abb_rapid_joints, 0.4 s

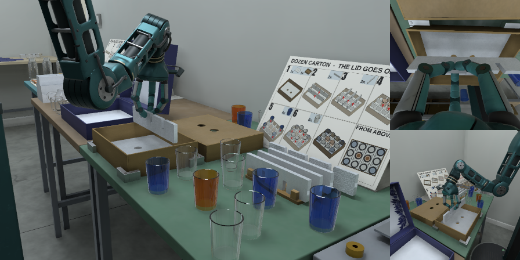R joints -15 7 116 23 -94 156, 406 139 116, -11 2 -99, -66 -75 6, 6, tips 0 -9 149, 7 4 148, -15 9 152. Torso joints 734. Base. Camera -238 -671 363, 69 67 -28, 70 -72 0
MoveAbsJ [-15.0,7.4,116.3,23.0,-93.7,156.4], vmax, fine, tool0;
g_MoveTo 6.2;
Set_thumb [0.0,-8.8,149.3];
Set_index [7.2,4.1,148.5];
Set_middle [-14.8,8.6,152.3];
Set_torso [733.7];
Set_base [0.0,0.0,0.0];

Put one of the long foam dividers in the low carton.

MoveAbsJ [-15.0,6.9,115.3,22.9,-92.4,155.8], vmax, fine, tool0;
g_MoveTo 0.0;
Set_thumb [0.0,-5.2,147.5];
Set_index [1.0,1.0,144.5];
Set_middle [0.2,0.5,144.2];
